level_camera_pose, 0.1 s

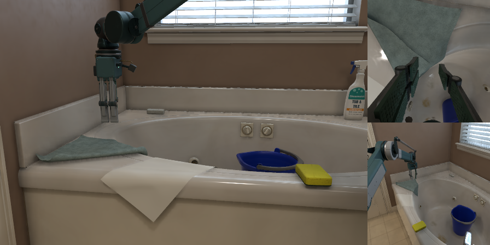R -267 229 1118, 0 100 1, 4 -1 100, 50. Camera 847, 0 23 97, 100 0 0
R433557529500600501504499600050

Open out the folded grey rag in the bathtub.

R435562529500600497504503600045
